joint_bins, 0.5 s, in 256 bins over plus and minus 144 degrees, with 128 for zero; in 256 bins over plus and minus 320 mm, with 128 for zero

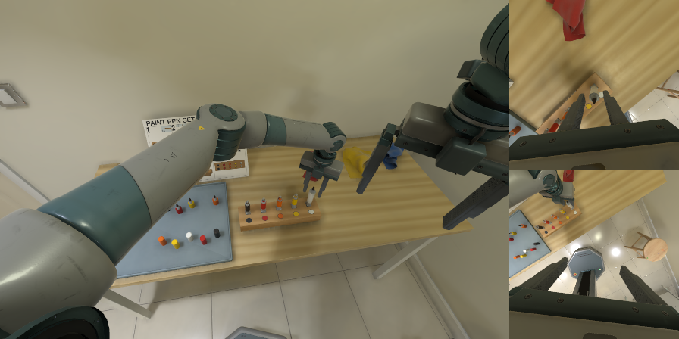R joints 101 46 -73 137 -67 101 -66, 394 -201 488, -1 0 -100, -34 -94 0, 128. L joints 79 -6 -108 55 90 -70 -134, 660 -107 138, 0 0 -100, -29 -96 0, 44. Torso joints 891. Base. Camera 135 12 814, 65 13 -75, 19 -98 0

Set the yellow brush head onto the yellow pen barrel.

128 128 128 128 128 128 128 255 135 138 130 144 130 125 163 88 128 128 128 128
